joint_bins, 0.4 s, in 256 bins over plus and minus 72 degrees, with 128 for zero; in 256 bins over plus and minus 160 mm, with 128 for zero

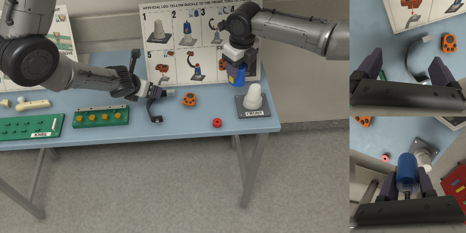R joints -19 12 -49 104 -7 -82 13, 134 -39 983, 0 1 -100, 61 -79 0, 40. L joints -32 30 -29 84 -34 -6 50, 154 264 894, 56 -27 -79, -43 -90 0, 94. Torso joints 729. Camera -539 96 1637, 61 7 -79, 1 -100 -8

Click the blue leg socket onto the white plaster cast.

141 148 111 131 142 133 82 82 128 128 128 128 128 128 128 255 128
